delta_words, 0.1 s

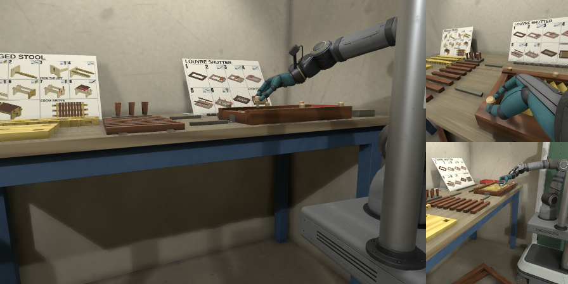R 143 14 869, -68 67 -28, -39 0 92, 6, tips 14 26 104, 13 52 105, 5 37 57. Base. Camera 893, 0 17 99, 100 2 0

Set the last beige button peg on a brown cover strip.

R left 1 down 3 close 6t500503499i500496499m500500500 B500500500
